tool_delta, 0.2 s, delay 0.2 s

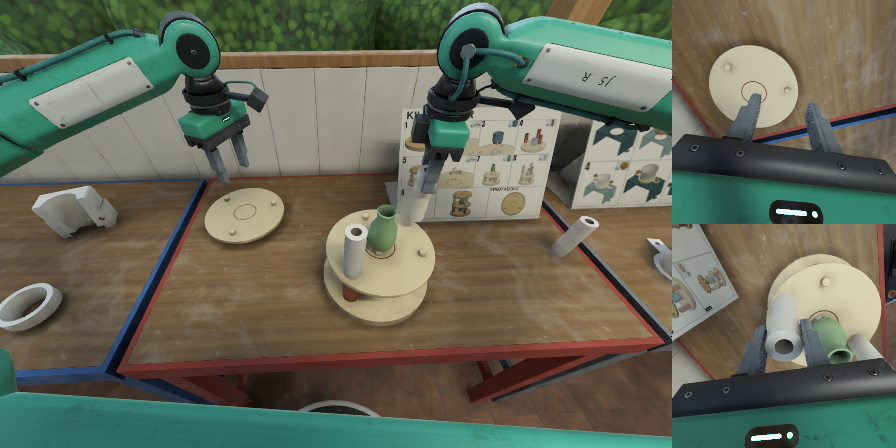R 168 280 377, 0 100 0, -14 0 -99, 36. L -209 293 431, 0 100 0, -41 0 -91, 50. Base. Camera 1346, 0 73 68, 100 0 0

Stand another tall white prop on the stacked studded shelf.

R408489480501500500464 L499501500500500500500 B500500500
